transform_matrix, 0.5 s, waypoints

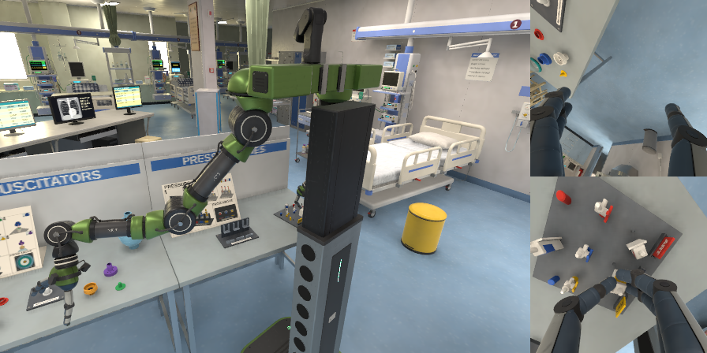R 381 -462 834, 1 0 -100, -83 -56 0, 4, tips 0 -11 144, 12 5 144, -12 15 147. L 320 819 987, 18 44 -88, -89 -30 -34, 126, tips 0 75 145, 12 -73 147, -12 -73 147. Base. Camera -603 794 1717, 67 -63 -39, -68 -73 2
right matrix: 0.557 -0.830 0.006 0.381 -0.830 -0.558 -0.005 -0.462 0.007 -0.002 -1.000 0.834; gripper: 0.004; thumb: 0.000 -0.011 0.144; index: 0.012 0.005 0.144; middle: -0.012 0.015 0.147
left matrix: 0.408 -0.894 0.184 0.320 -0.847 -0.296 0.442 0.819 -0.341 -0.336 -0.878 0.987; gripper: 0.126; thumb: 0.000 0.075 0.145; index: 0.012 -0.073 0.147; middle: -0.012 -0.073 0.147
base: 0.000 0.000 0.000

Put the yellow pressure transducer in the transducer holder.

right matrix: 0.915 -0.298 0.273 0.398 -0.279 -0.954 -0.105 -0.385 0.292 0.020 -0.956 0.893; gripper: 0.000; thumb: 0.000 -0.005 0.142; middle: -0.012 0.004 0.143
left matrix: 0.408 -0.894 0.184 0.320 -0.847 -0.296 0.442 0.820 -0.341 -0.336 -0.878 0.987
